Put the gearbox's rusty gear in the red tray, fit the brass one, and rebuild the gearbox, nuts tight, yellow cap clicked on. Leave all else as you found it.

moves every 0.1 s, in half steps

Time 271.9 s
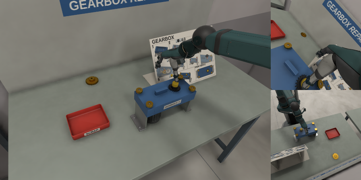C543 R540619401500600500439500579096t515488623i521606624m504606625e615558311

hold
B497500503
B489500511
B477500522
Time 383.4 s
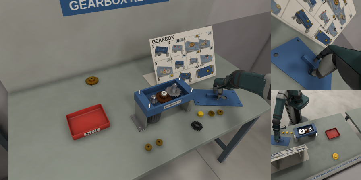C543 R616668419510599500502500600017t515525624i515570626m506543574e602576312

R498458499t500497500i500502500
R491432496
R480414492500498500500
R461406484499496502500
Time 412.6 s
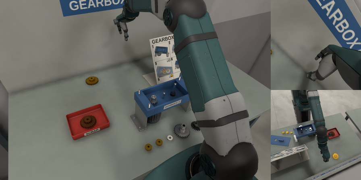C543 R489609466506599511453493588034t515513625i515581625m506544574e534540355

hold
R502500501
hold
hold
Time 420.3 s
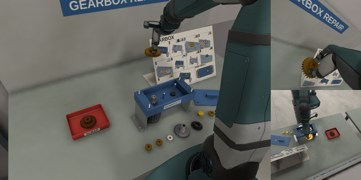C543 R526604425486599500499500600017t516525624i516569625m507545563e552513318

hold
hold
hold
B498500503
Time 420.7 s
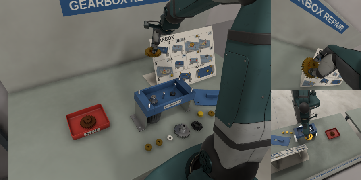C543 R526604425486599500499500600017t516525624i516569625m507545563e552513319

B491500513
B481500527
B471499540
R500494494 B463498551
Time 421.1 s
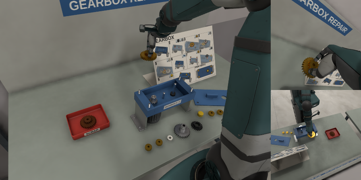C543 R519604415486599498492501600017t516525624i516569625m507545563e554513311

B457498560
R501496498 B452497567
B448497573
R501496498 B448497573
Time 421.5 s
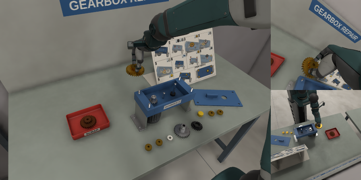C543 R505604387487599496472500596017t516525624i516569625m507545563e560513292

B449497572
B452497568
B458497560
B465498550
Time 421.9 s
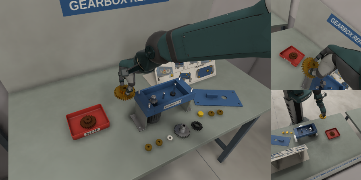C543 R497604359488599493455500589017t516525624i516569625m507545563e569513274

B473499537
R499498502 B482499524
R499498502 B492499512
R499500502
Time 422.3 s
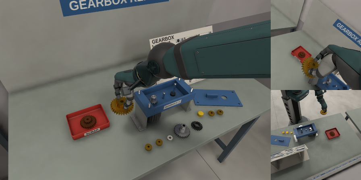C543 R496603343488599492446500584017t516525624i516569625m507545563e575513267

R498500504
hold
hold
hold
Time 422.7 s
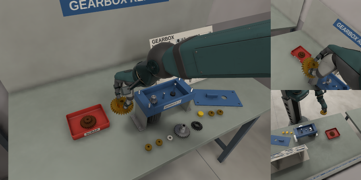C543 R496604343488599492446500584017t516525624i516569625m507545563e575513267

hold
hold
hold
R500500500 B500500500
